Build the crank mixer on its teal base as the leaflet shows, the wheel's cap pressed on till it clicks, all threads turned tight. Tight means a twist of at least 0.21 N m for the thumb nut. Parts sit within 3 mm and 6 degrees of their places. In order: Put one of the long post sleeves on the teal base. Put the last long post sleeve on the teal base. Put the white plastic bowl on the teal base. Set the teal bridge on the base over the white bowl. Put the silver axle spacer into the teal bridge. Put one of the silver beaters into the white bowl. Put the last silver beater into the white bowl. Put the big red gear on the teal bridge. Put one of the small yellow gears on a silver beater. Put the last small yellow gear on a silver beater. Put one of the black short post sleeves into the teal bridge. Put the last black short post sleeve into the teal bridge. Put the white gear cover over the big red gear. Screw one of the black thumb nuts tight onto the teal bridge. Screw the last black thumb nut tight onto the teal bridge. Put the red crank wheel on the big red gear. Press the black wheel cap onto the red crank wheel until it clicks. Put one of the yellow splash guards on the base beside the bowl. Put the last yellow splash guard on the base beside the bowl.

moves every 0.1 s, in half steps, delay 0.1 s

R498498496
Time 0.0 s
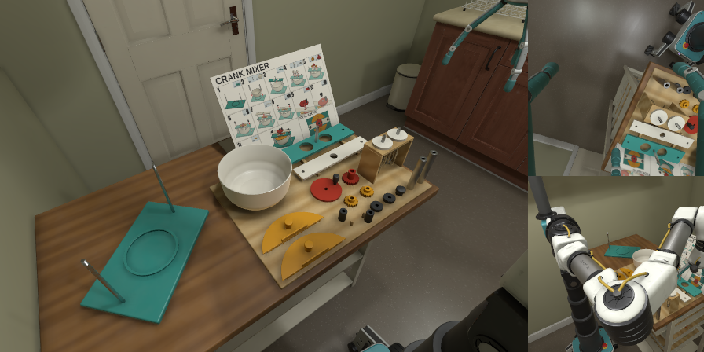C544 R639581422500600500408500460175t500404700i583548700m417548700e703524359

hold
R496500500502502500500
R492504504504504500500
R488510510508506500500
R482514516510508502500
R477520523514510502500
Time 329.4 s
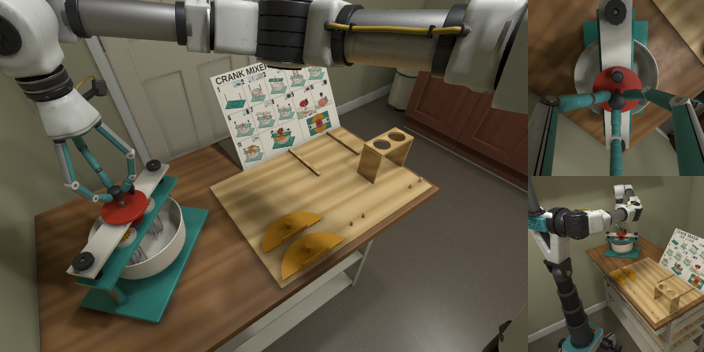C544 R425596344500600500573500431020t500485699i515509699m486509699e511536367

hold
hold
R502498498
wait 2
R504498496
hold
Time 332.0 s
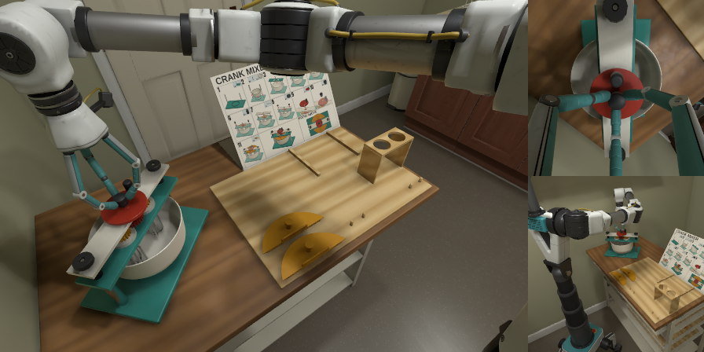C544 R426601344500600500573501432019t500485698i514509698m486508699e512539367

R502518498
R500522498
R502522498
R500498498
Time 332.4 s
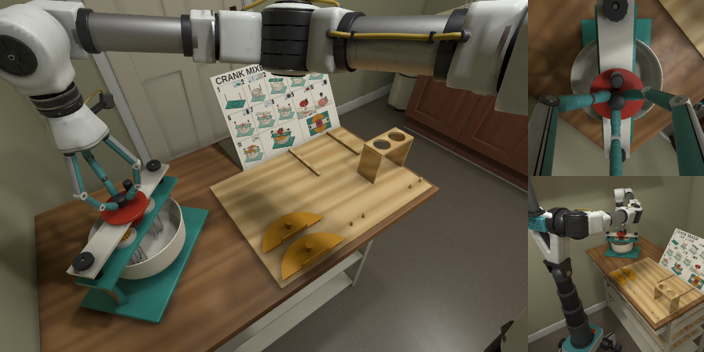C544 R426602344499600500573501432019t500485699i514509698m486508698e512540367

Rt500517494i478487491m522488491
hold
R502500496
hold
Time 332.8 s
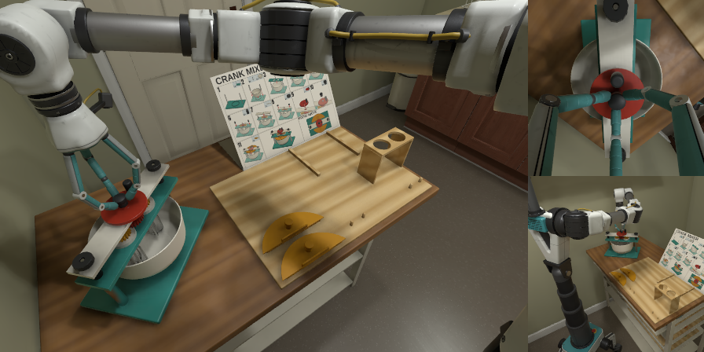C544 R426602344500600500573500432019t500485698i515508698m486508698e512539367

hold
R504496496
R504492496
hold
hold
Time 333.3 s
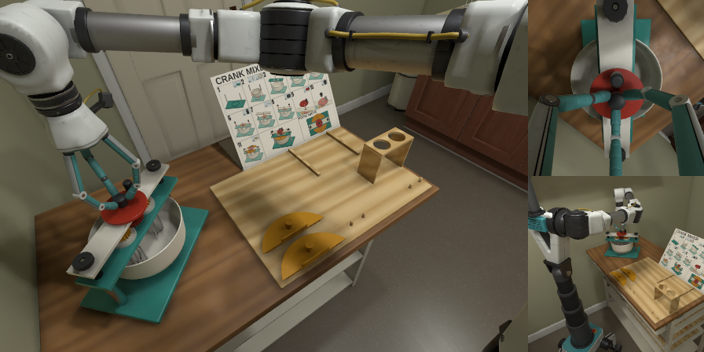C544 R426601344500600500573500432019t500485698i515508698m486508698e512539367

R502492496t500513496i483491494m517490494
R502486496t500504499i494497498m506497498
R502466496t500499500i501500500m499500500
R506444498t500499500i501500500m499501500
R518430500500502500500t500498500i502501500m499501500
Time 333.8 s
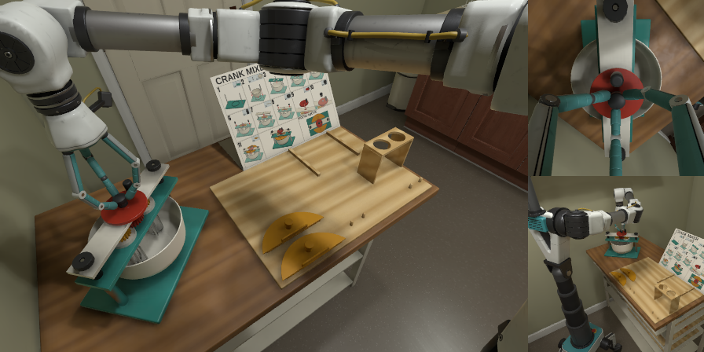C544 R426600344500600500573500432021t500484699i515509699m485508699e512539367

R536442503t500496500i503502500m497502500
R564476508500506500500t500496501
R590514514500508500500t500497501i501501501m498501501
R612546517500510498500m499501501
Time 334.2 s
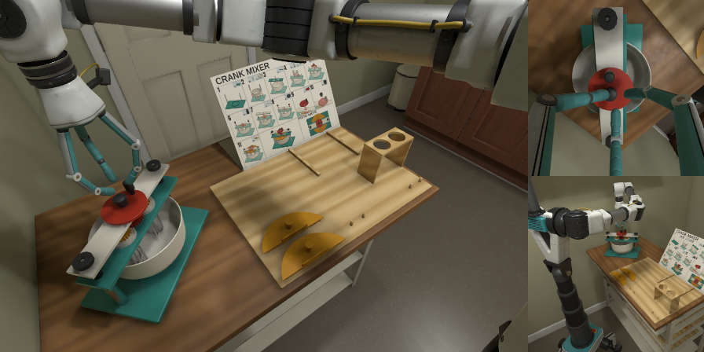C544 R430591345499600500572501431027t500481699i518510699m483510699e515535371

R622558519498510498500t500499500i500500501
R624564519498510498500
R626564519500510498500
R626566519500510498500
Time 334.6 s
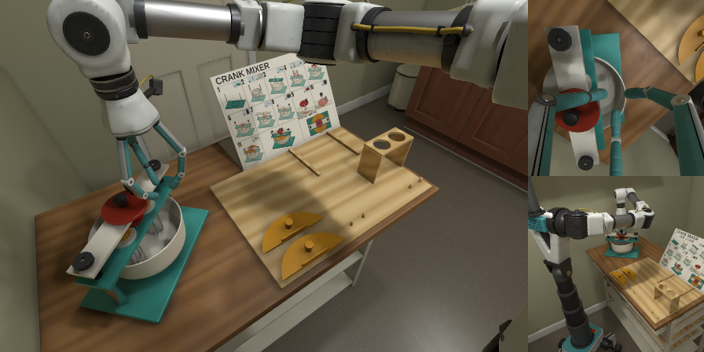C544 R449600348499600500568501427029t500479700i518510700m482511700e530542383

R626564519500510498500
R626566519500510498500
R624564519500510498500
R624564519498510498500
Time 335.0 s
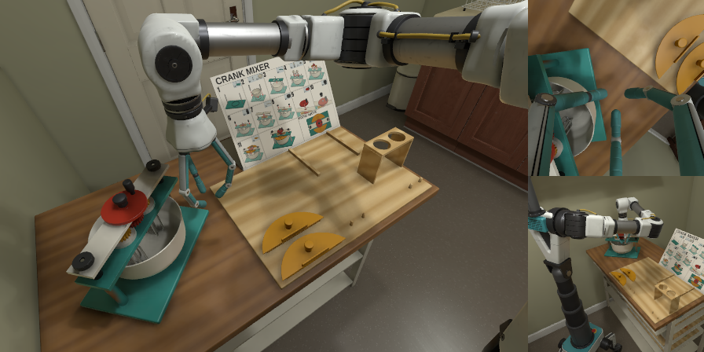C544 R473612352499600501563501422029t500479699i518510700m482511700e554549393

R624564519498510498500
R626566519498510498500
R624566519500510500500
R618570517500510500500
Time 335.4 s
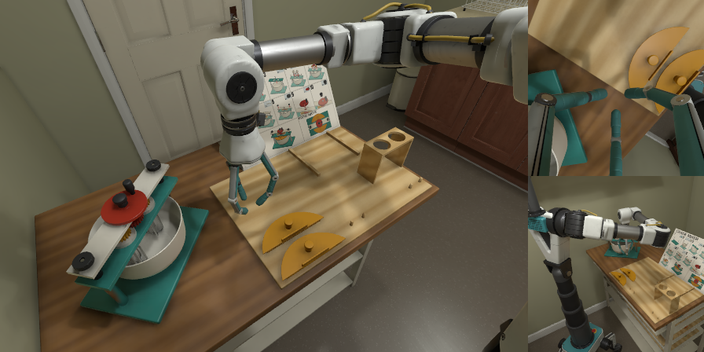C544 R491622355500600500559500419029t500479699i518510700m482511700e570551397

R606574515500510500500
R576574510
R546566505
R520544500
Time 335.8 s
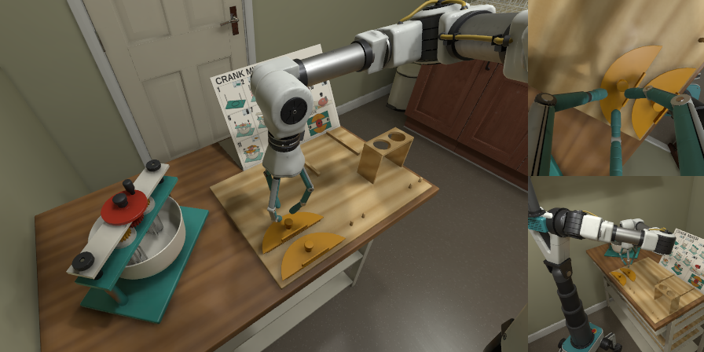C544 R509634358499600500554500416029t500479699i518510700m482511700e588550398

R506522498
hold
hold
hold
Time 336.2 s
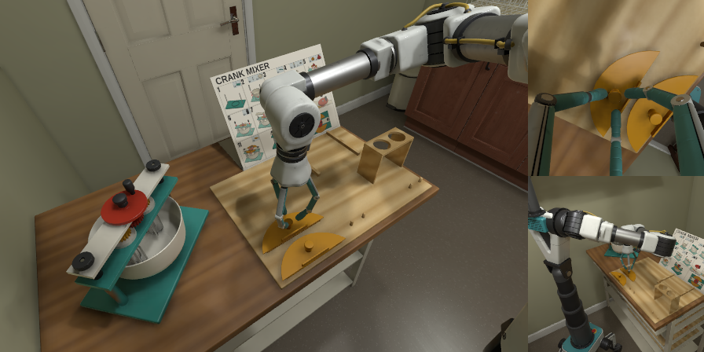C544 R512640358500600500554500416029t500479699i518510700m482511700e590551397

hold
hold
R498498498
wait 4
R502508494
R502518494
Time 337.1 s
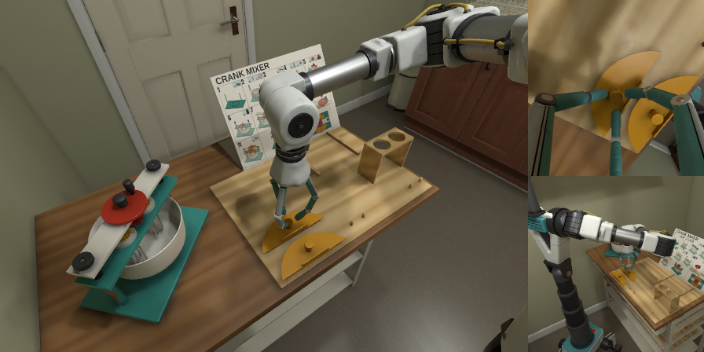C544 R511640358500600500554500416029t500479699i518510700m482511700e589551397

R502530494
R500530496t500503500i497498500m503499500
R502524496t500505500i495497500m505497500
Rt500505500
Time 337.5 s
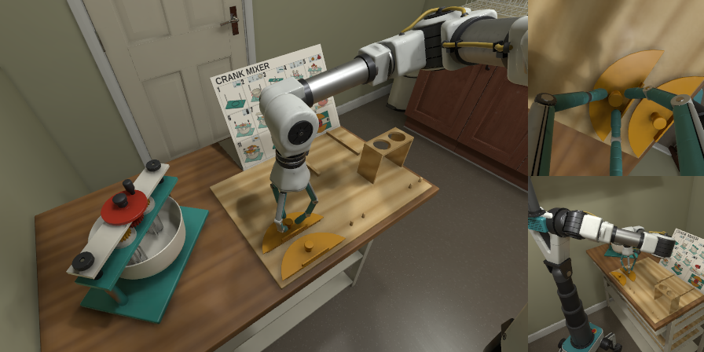C544 R511645358500600500554500416028t500479699i518510700m482510700e589553397

R502504496t500505500i495497500m504497500
Rt500505500i495497500m505497500
Rt500505500i495497500
R500498498t500500499i499500500m501500500
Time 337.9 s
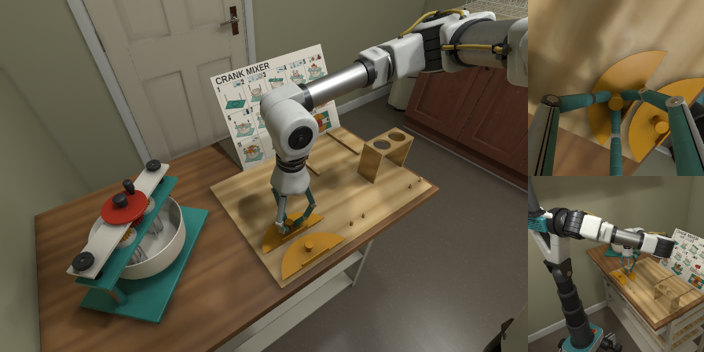C544 R512647358500600500554500416016t500486700i512507700m487507700e589554397

Rt500504498i494496497m505497497
Rt500508497i489493495m511494495
Rt500512496i485491493m515492494
Ri486492494
